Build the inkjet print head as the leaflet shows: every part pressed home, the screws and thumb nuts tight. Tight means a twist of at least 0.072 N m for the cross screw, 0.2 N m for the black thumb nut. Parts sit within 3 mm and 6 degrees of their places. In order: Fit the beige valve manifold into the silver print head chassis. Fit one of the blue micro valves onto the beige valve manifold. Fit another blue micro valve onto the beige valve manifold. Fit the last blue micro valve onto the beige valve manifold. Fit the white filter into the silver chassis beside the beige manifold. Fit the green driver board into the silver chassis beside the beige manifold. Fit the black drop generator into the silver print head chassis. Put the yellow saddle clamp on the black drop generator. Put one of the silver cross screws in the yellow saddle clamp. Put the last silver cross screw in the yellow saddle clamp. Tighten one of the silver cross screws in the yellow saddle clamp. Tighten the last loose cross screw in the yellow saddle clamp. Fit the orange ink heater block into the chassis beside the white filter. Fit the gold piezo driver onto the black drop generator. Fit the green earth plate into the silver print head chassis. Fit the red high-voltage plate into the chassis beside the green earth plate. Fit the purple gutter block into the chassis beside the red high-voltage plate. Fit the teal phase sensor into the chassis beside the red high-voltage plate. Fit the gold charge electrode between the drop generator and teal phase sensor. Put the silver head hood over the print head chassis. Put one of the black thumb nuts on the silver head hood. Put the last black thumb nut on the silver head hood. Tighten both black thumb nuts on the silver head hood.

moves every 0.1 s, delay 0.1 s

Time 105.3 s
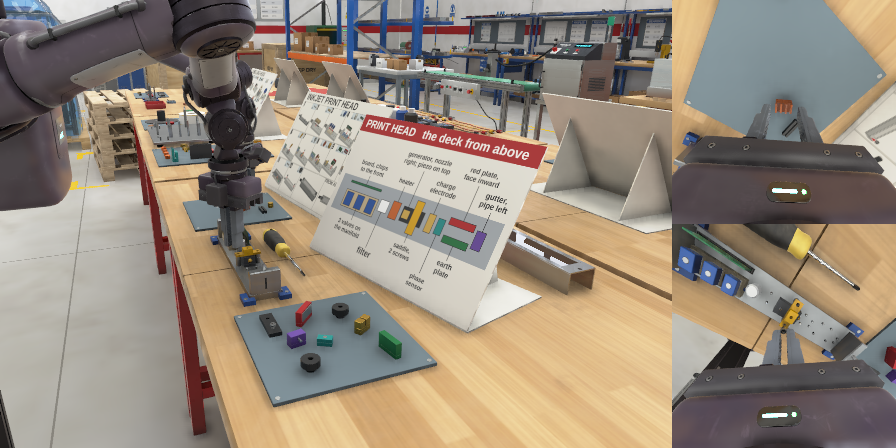C521 R454598481500600500586500449008e464498414 L444603571500600500559500581038e377506587

hold
hold
hold
R499500498
R499500497
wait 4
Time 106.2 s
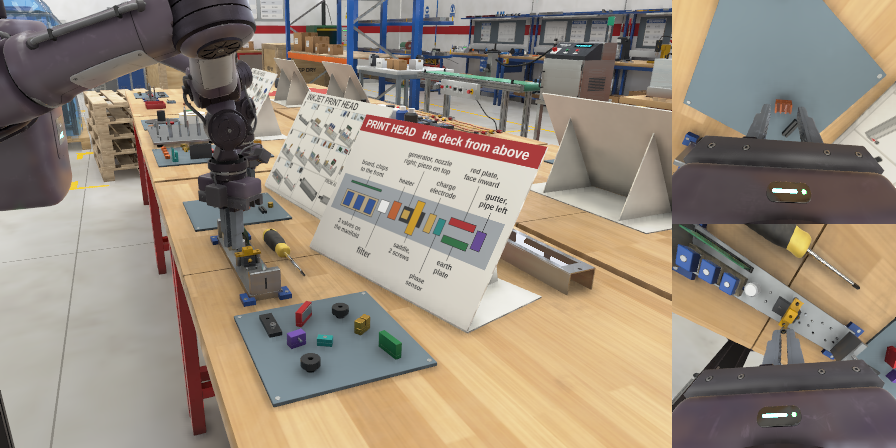C521 R454598480500600500586500449008e464498413 L444603571500600500559500581038e377506587

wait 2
R500500499
R500501500
R500503500
R500503499
R499502498
R499502498
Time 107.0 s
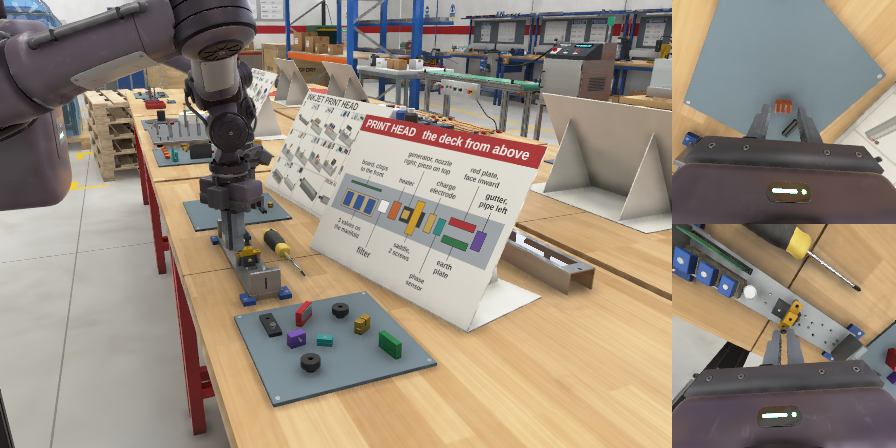C521 R455599481500600500586500449008e464499414 L444603571500600500559500581038e377506587

R499503498
R499503499
R500502500
R500501500
R500502499
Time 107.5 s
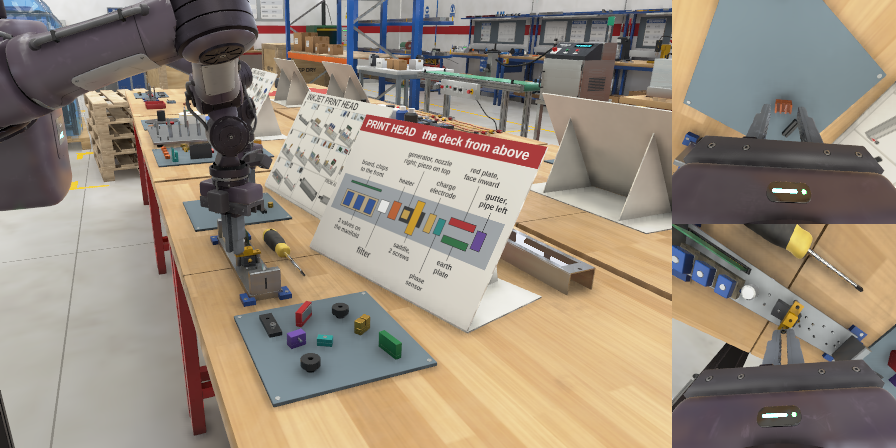C521 R455601481500600500586500449008e465500414 L444603571500600500559500581038e377506587

R500502498
hold
hold
hold
R499500500500524500500e501503501
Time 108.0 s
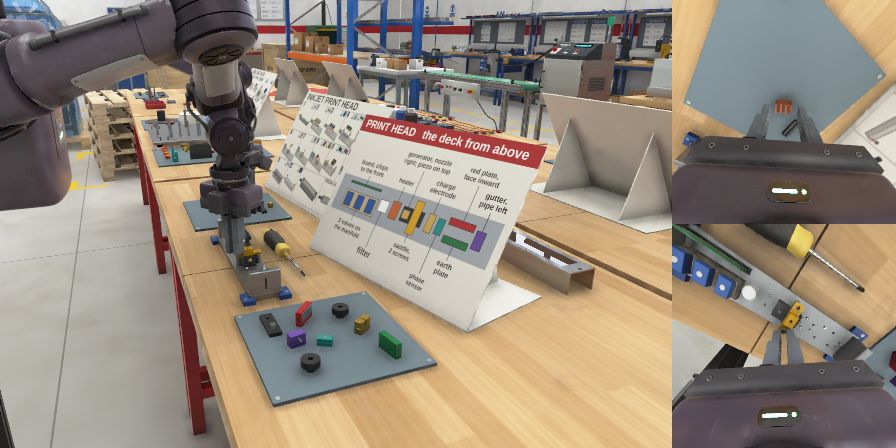C521 R455602481500600500586500449008e465500414 L444603571500600500559500581038e377506587

R497499501500548500500
R497499502500556499500
R498499502500556499500
R499499503500557500500e500500505
R499499502500553500514
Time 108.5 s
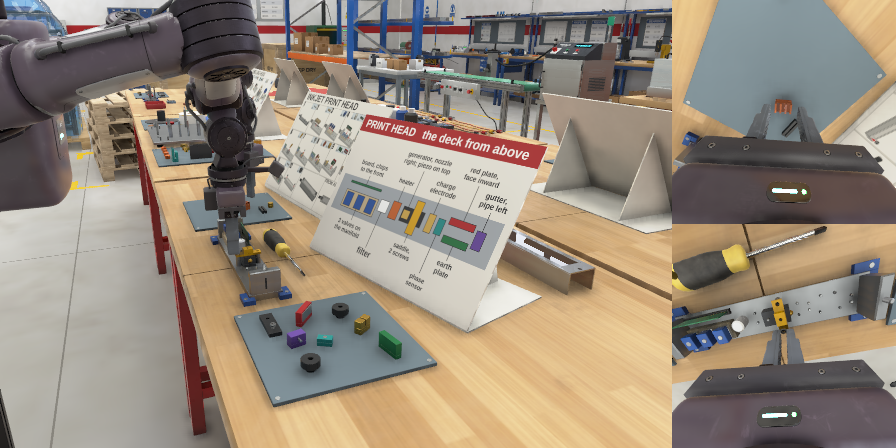C521 R454602482500600500515500401008e466505414 L444603571500600500559500581038e377506587

R499499501500533499505e500499503
R499499499500511500500
hold
hold
hold
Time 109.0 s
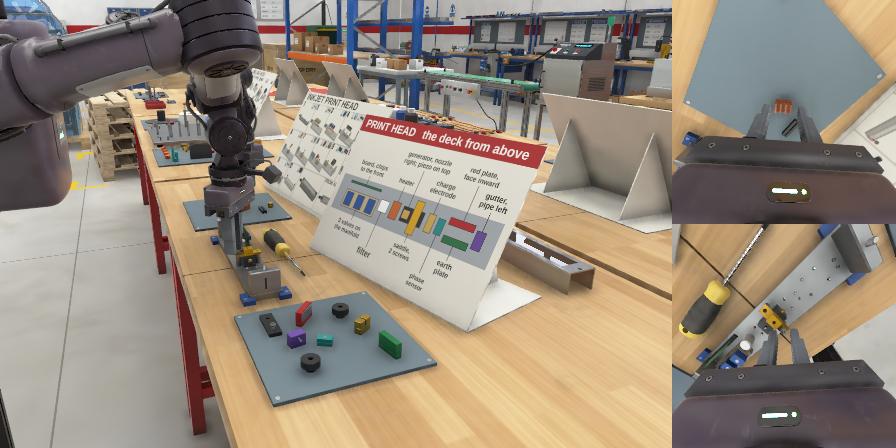C521 R454601483500600500475499403013e466504415 L444603571500600500559500581038e377506587

hold
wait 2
R499492499
R500485496501499500503
R506480486501494500500
R512480473500488500500e492480473
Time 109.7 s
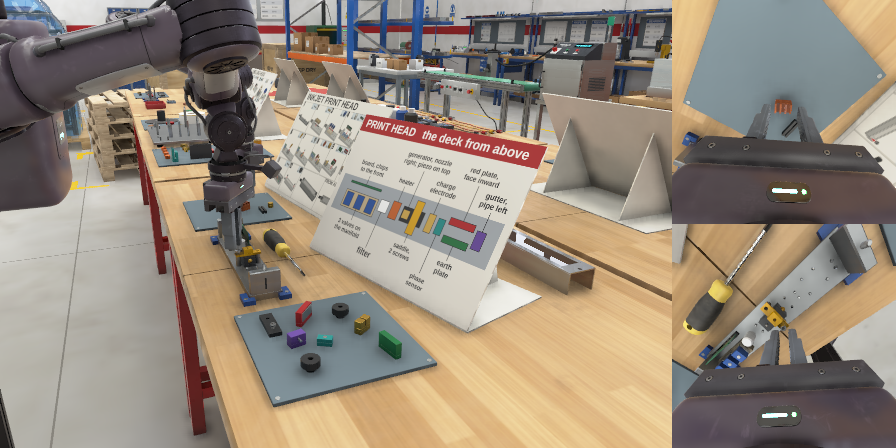C521 R454598482500600500476500403013e465502414 L444603571500600500559500581038e377506587

R518485460500484500500e489479462
R522491451500481500500e488488454
R524497447500481500500e487498452
R524502446500481500500e486506452
R524505445500481500500e484513453
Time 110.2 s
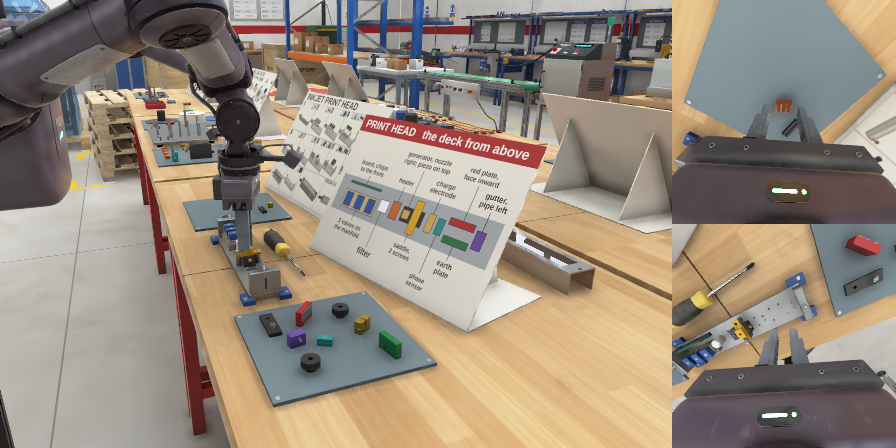C521 R464592461500600500505500400016e459495391 L444603571500600500559500581038e377506587

R523507446499481499500
R522511449499481499500
R520514454500482500500
R515516464500484500500
R509517476499488499500
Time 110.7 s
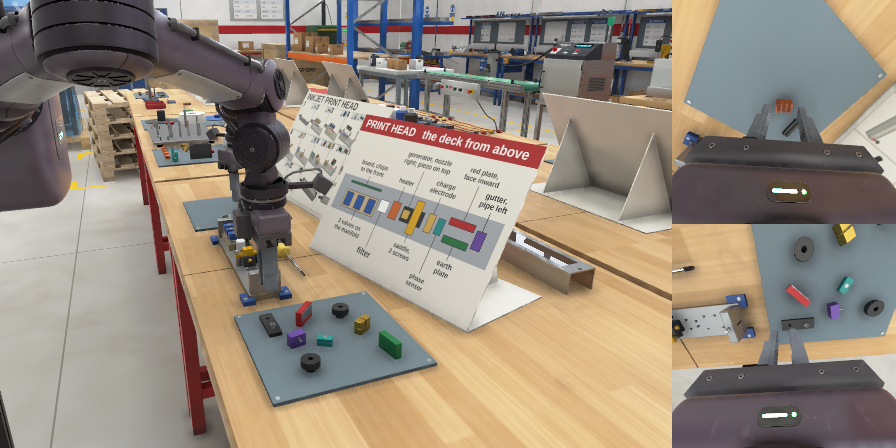C521 R477597433500600501540501408016e449503368 L444603571500600500559500581038e377506587

R504514487499493499500
R501509494
R499506498
R499503500500500500500
R499501500
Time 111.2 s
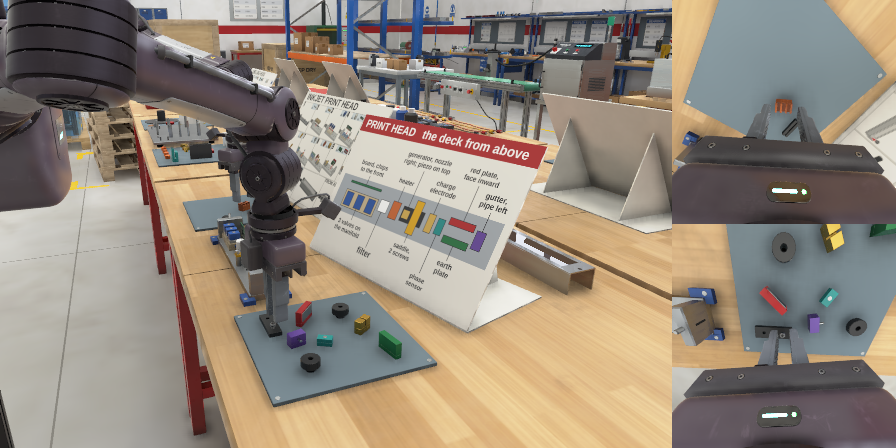C521 R480604426500600500550500414016e448507365 L444603571500600500559500581038e377506587

hold
hold
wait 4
R499499501
hold
R499499501
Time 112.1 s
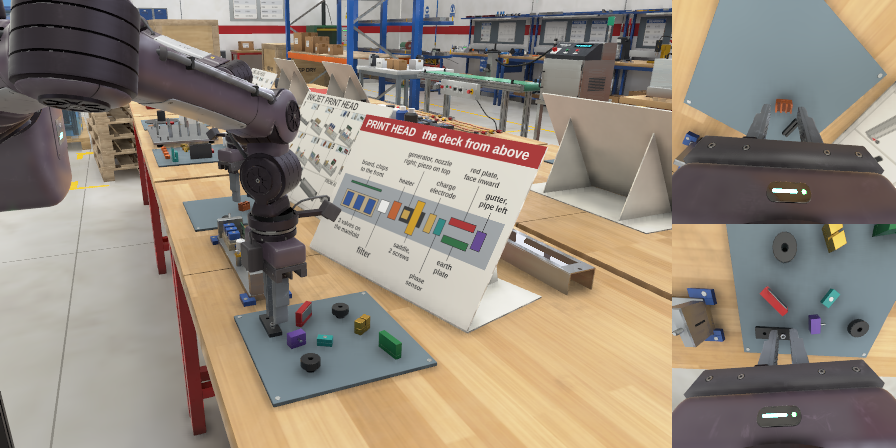C521 R480604426500600500550500414016e448507365 L444603571500600500559500581038e377506587

hold
hold
R498503500
R498506500e504507503
R498505500e503509501
R499502499e502506501
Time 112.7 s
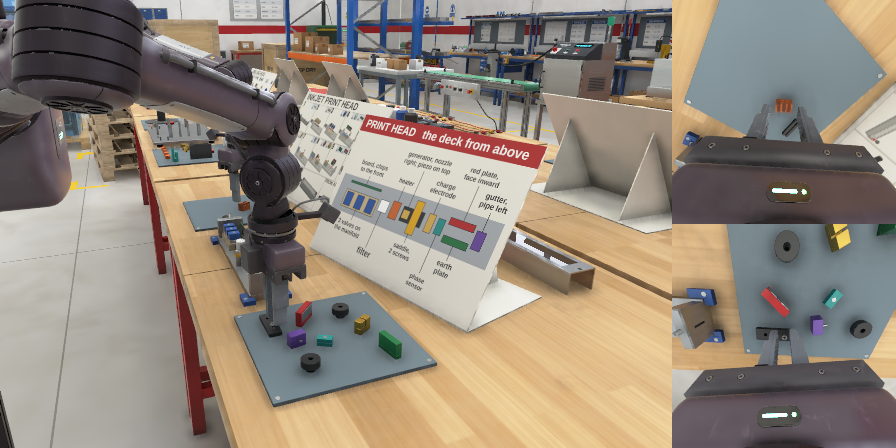C521 R480606426500600500550500414016e449508365 L444603571500600500559500581038e377506587

R499502500e502503501
R499503500
hold
R499500500
R498500500
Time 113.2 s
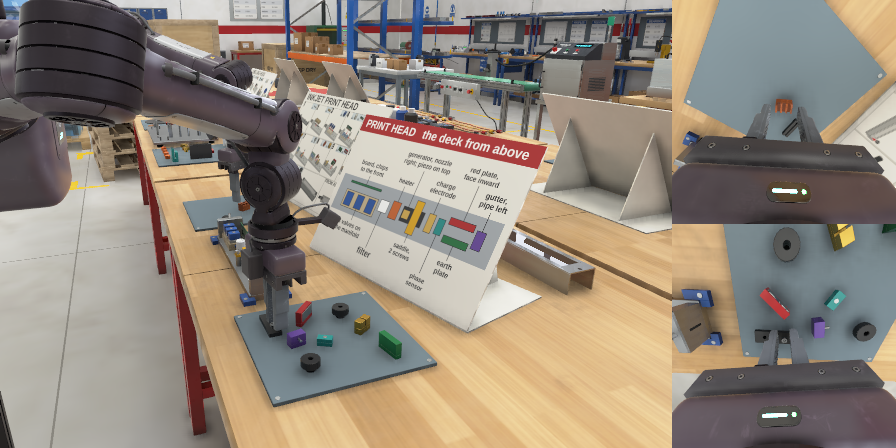C521 R480608426500600500550500414016e449510365 L444603571500600500559500581038e377506587

hold
hold
hold
hold
R499499500500500500484
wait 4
R499500499
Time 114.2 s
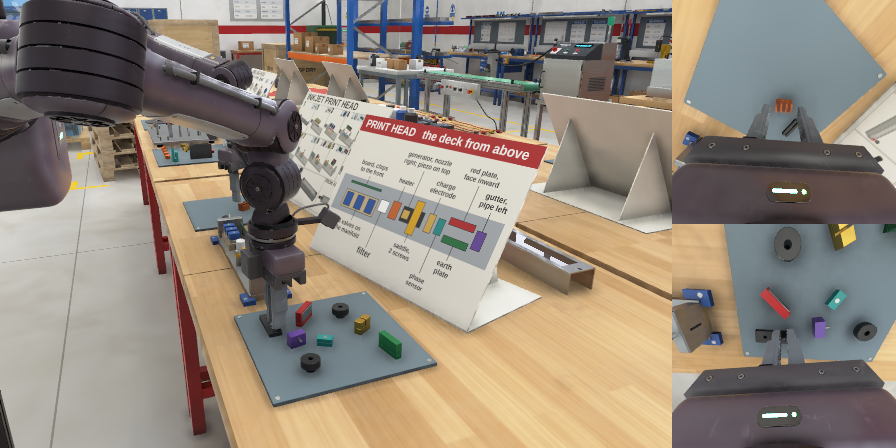C521 R480608426500600500550500414008e449510365 L444603571500600500559500581038e377506587

hold
hold
R499493500
R499484501
R496474508500497500500
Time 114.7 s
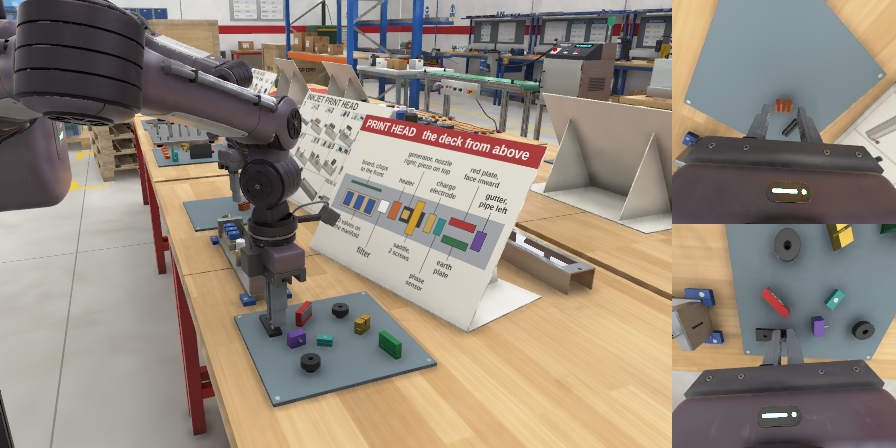C521 R480606426500600500550500414007e449510365 L444603571500600500559500581038e377506587

R493469518500494500500
R491470535500491500500
R489475549500489500500e521476539
R487482556499487500500
R486488559500487500500
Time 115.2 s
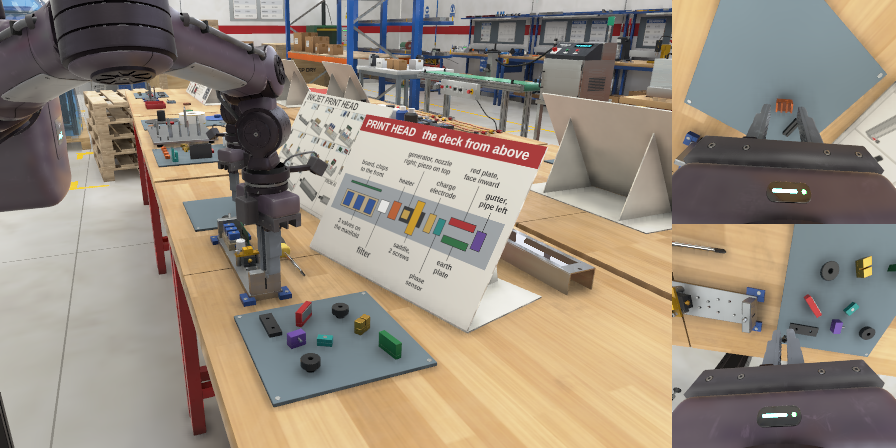C521 R476591444500600500563500422007e453502374 L444603571500600500559500581038e377506587

R485495559501487501500
R485500557501487500500
R485505555501488500500e512496556
R486508552501488500500
R489511541501489500500
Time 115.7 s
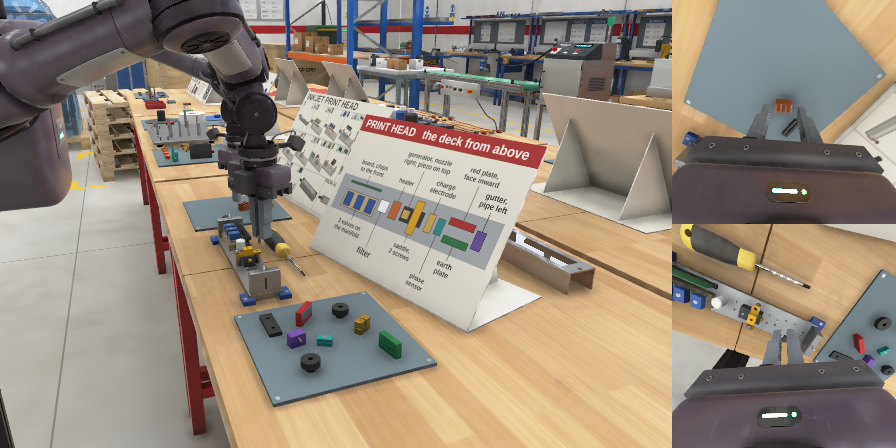C521 R468591476500600500580500440007e463496403 L444603571500600500559500581038e377506587

R492513528500492500500
R496512515501495500500
R499509506
R500506500
R500503499
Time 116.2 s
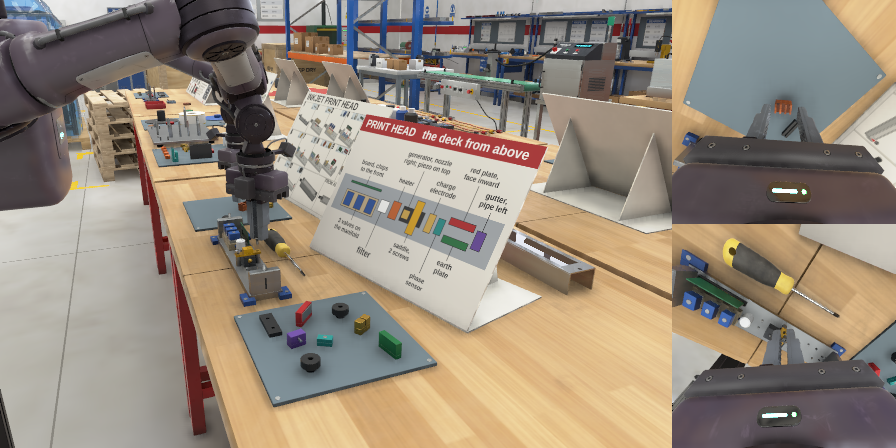C521 R465597487499600500586501449007e464499418 L444603571500600500559500581038e377506587

hold
R499500499
hold
hold
hold
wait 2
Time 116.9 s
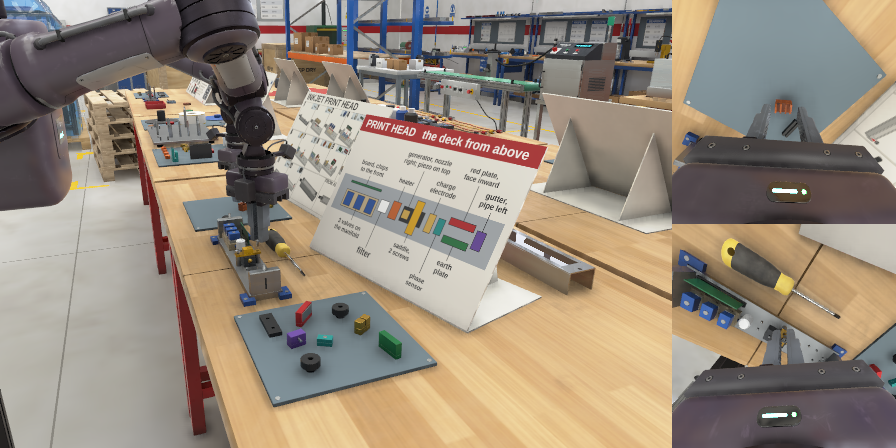C521 R465598487500600500586500449007e465500418 L444603571500600500559500581038e377506587

R500500498
hold
hold
R499499498
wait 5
R499501499
R498502499
R498502499
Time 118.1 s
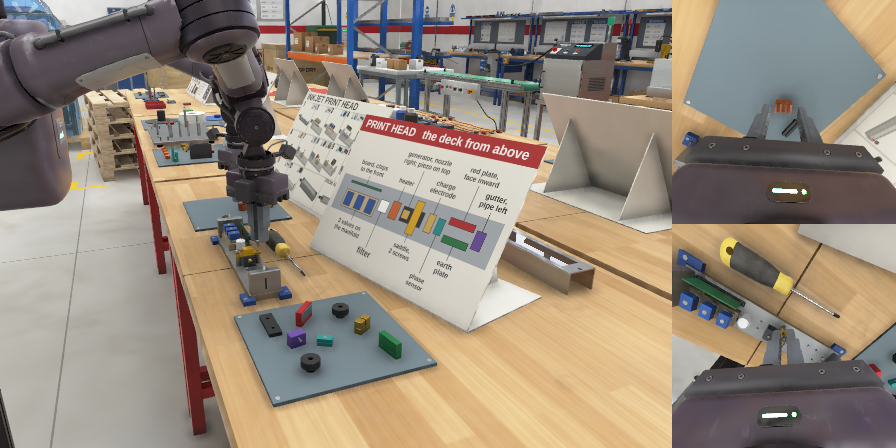C521 R465598487500600500586500449007e465500418 L444603571500600500559500581038e377506587

R499503499
R499503499
R499503499
R499502499
R499502499
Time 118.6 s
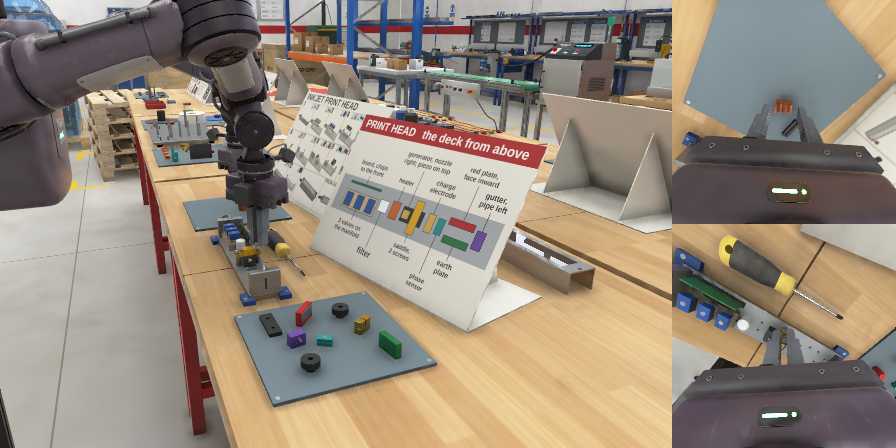C521 R465600487499600500586501449007e465501418 L444603571500600500559500581038e377506587

R500502499
R500502499
R500502499
R499502499
hold
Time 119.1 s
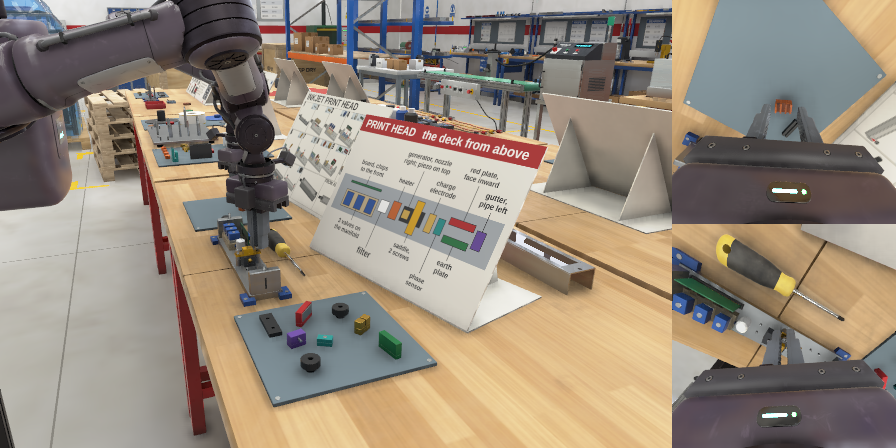C521 R465601487500600500586501449008e465502419 L444603571500600500559500581038e377506587

hold
hold
R500500498500524500500
R501500497500548500500
R501500496500556500500e503511496
R500500495500556500500e500501499
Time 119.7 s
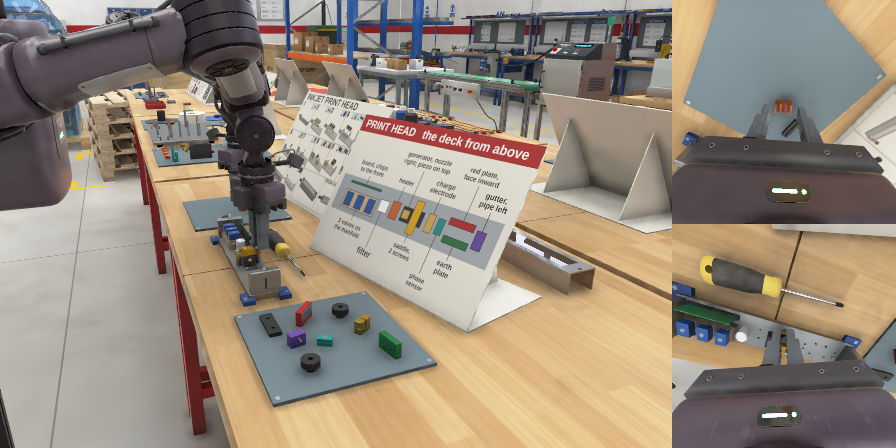C521 R466601487500600500563500422007e466505418 L444603571500600500559500581038e377506587

R499500495500556500500e500501499
R499500495500553500514e501504498
R498500497500533500506e500501501
R498500498500511500500
hold
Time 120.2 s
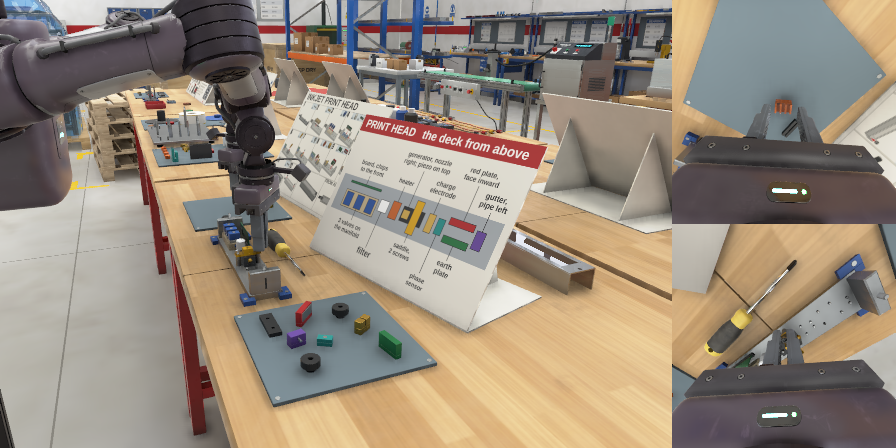C521 R466601485500600500476500403007e466505416 L444603571500600500559500581038e377506587

hold
hold
hold
hold
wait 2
R500495499
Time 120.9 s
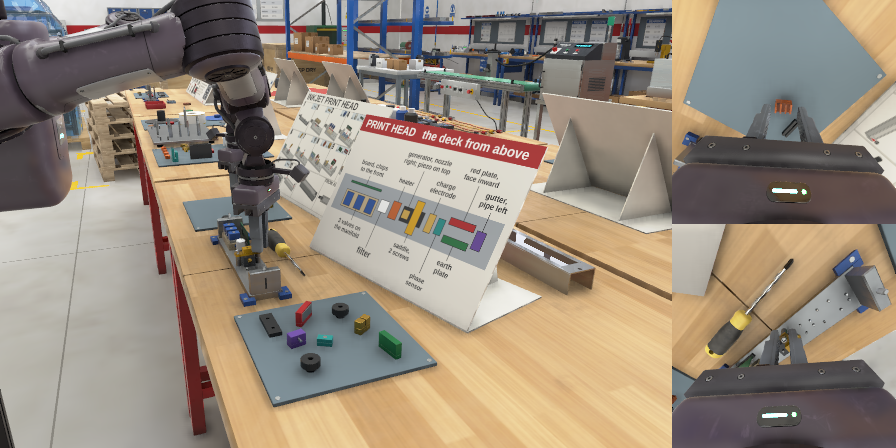C521 R466602485500600500475500403013e466505416 L444603571500600500559500581038e377506587

R499490500
R496489506
R494491513
R494499516
R495506514
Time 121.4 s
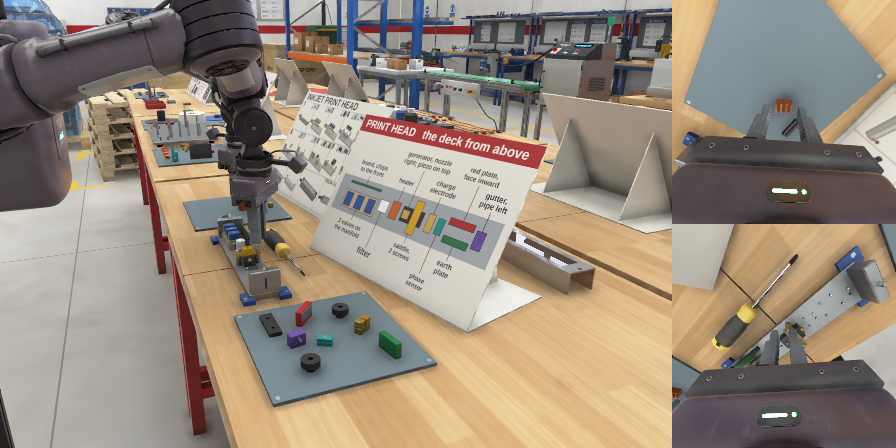C521 R465598488500600500475500403013e466503418 L444603571500600500559500581038e377506587

R497508508
R499507501
R500505498500500500500
R500503498
hold
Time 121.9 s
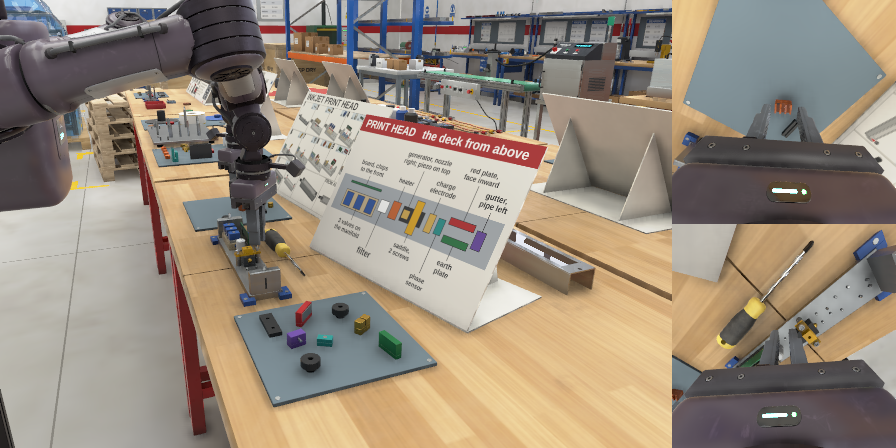C521 R464601493500600500475500403013e466506423 L444603571500600500559500581038e377506587

hold
hold
hold
R498500493
R498500488
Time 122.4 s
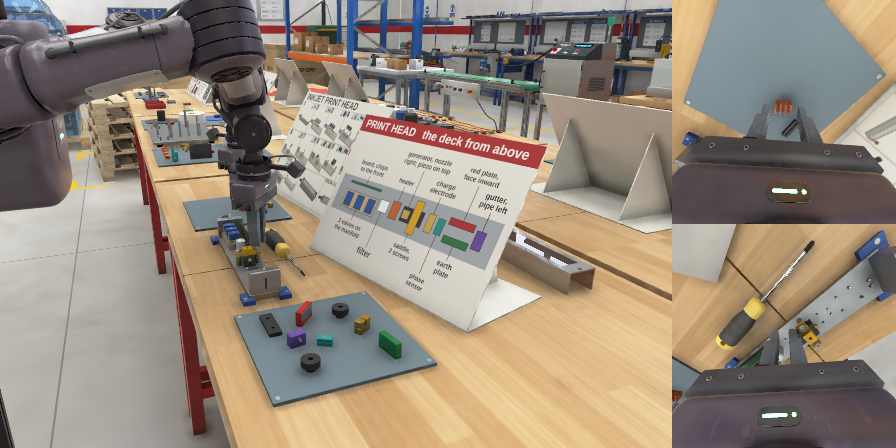C521 R464602493500600500475500403013e466506423 L444603571500600500559500581038e377506587

R503499489
R510499490
R514499490
R515499491
R511499497
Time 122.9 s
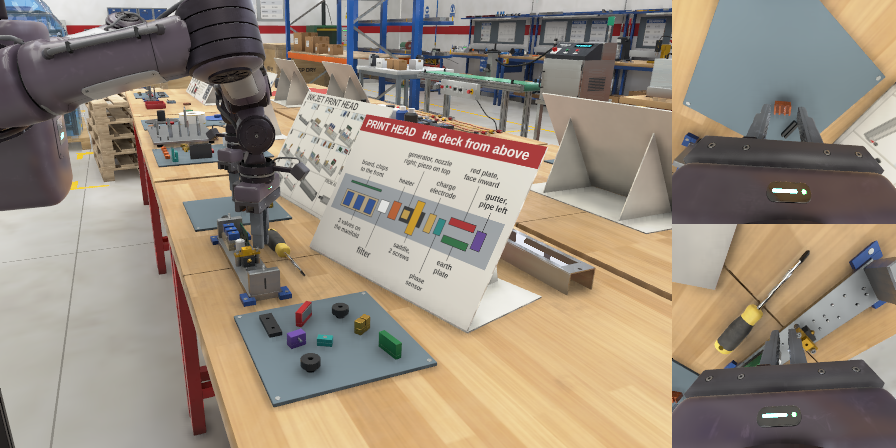C521 R466602490500600501475501403012e466506419 L444603572500600500559500581038e377506587

R504499503
R489499508
R479500507
R483500498e499498504
R492499490
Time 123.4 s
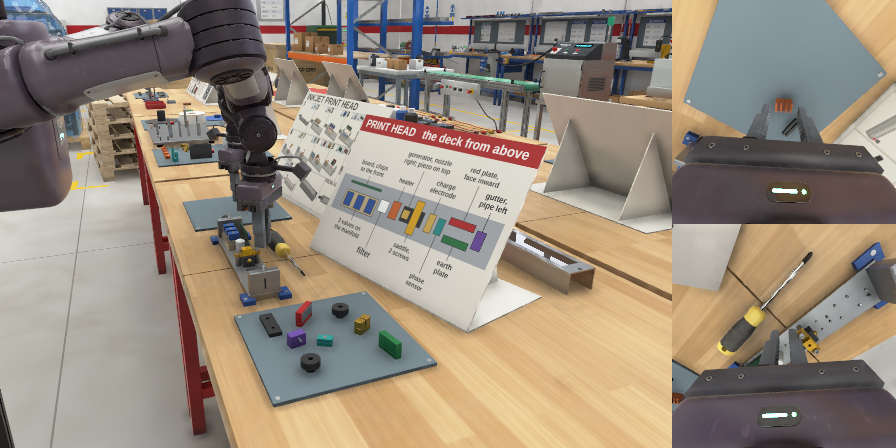C521 R465602492500600500474500403013e466506422 L444603571500600500559500581038e377506587

R503498489
R509498490
R514498490
R515498491
R512498496
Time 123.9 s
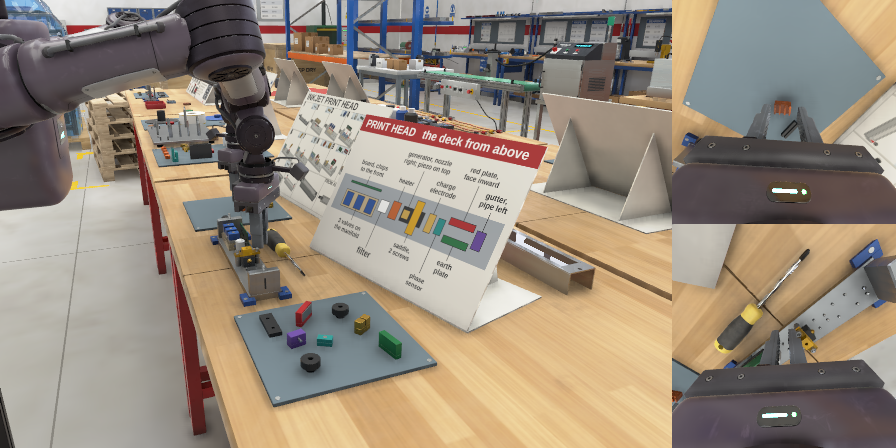C521 R466602490499600501475501403012e466505419 L444603572500600500559500581038e377506587

R505498503
R492498508
R481499507
R483499499
R492499491
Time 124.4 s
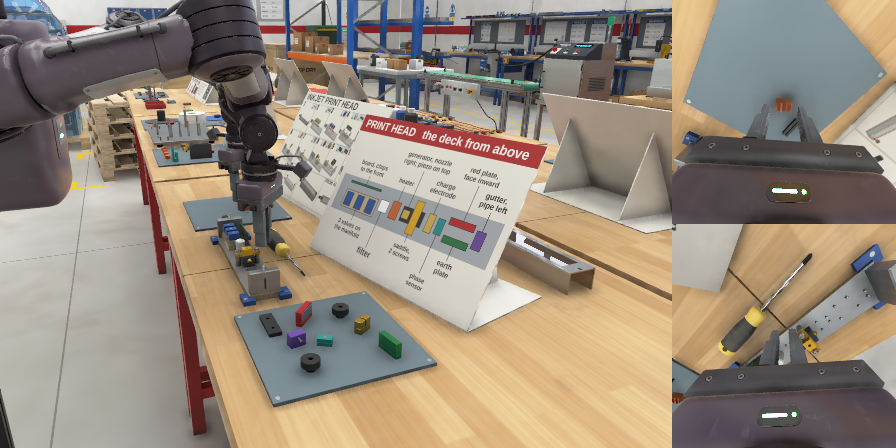C521 R465601492500600500474500403013e466506422 L444603571500600500559500581038e377506587

R503500489
R510500491
R514500490
R514500491
R511501497
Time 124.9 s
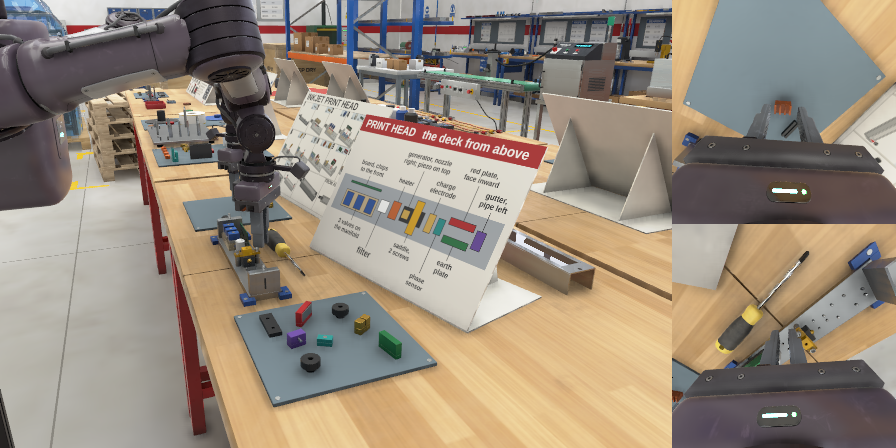C521 R466601490500600501475501403012e466506419 L444603571500600500559500581038e377506587

R505501503
R491500508
R480500508
R483500499
R492499490
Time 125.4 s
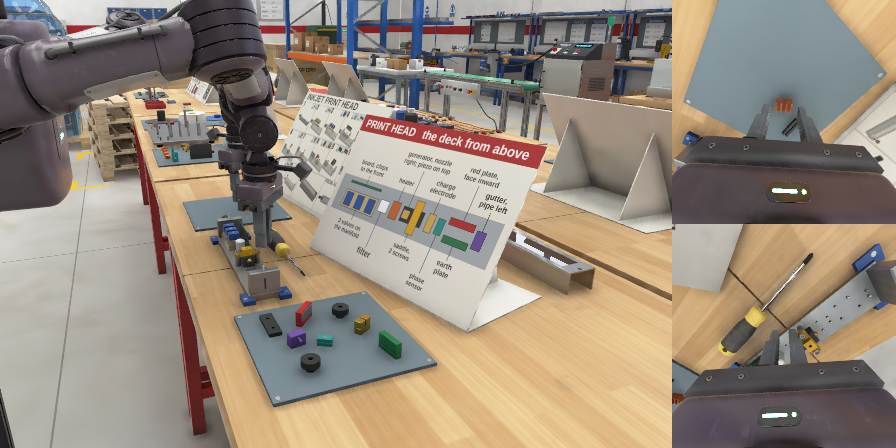C521 R465602492500600500474500403013e466506422 L444603571500600500559500581038e377506587

R503499489
R510500490
R515500490
R515500491e499496501
R511500497e499498507
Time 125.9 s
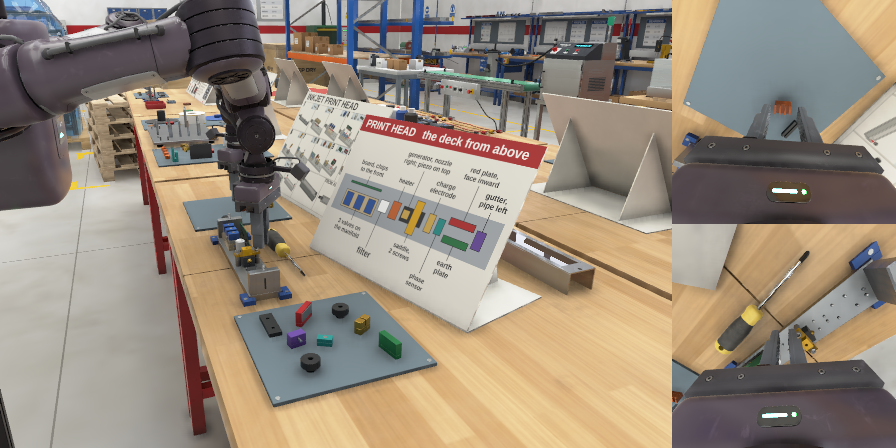C521 R466602490500600501475501403012e466507419 L444603571500600500559500581038e377506587

R504500504e499501513
R490499509e499502514
R480498507e499501510
R483499498e500501501
R492500490e500499495
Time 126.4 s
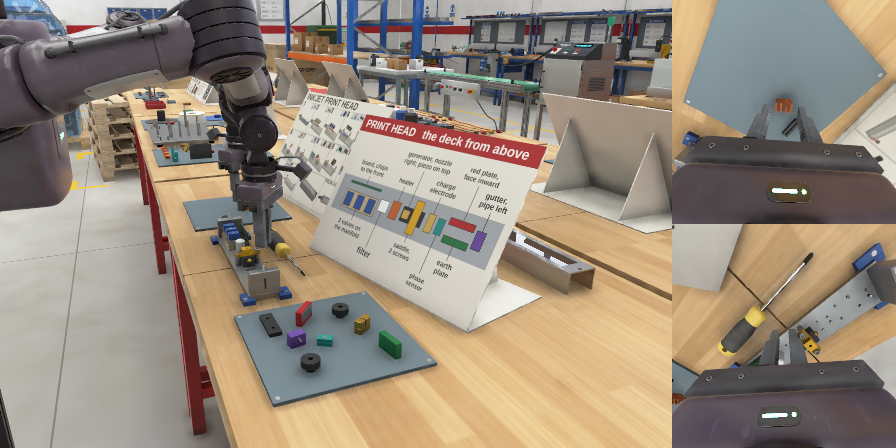C521 R465602492500600500474500403013e466506423 L444603571500600500559500581038e377506587

R503500489e500499495
R511499491e501501495
R515500490e501502496
R514500491
R510500497
